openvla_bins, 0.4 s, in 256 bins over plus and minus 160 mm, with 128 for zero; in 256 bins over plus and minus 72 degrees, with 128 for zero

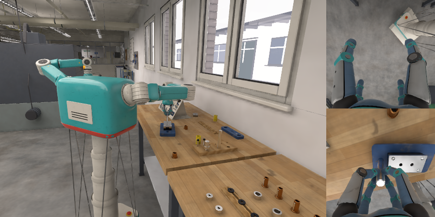R 34 41 1459, -2 97 25, -71 16 -68, 11, tips 0 -11 122, 11 0 122, 0 13 122, -13 0 122. L -595 -156 1523, -1 97 26, 88 13 -46, 126, tips 0 73 123, 73 0 123, 0 -73 123, -73 0 123. Base. Camera 529, 1 -97 -26

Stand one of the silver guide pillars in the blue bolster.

128 129 128 128 128 128 39 128 105 142 159 128 151 129 160 152 96 128 152 128 128 128 128 128 128 255 128 128 128 128 128 128 128 128 128 128 128 128 128 128 128
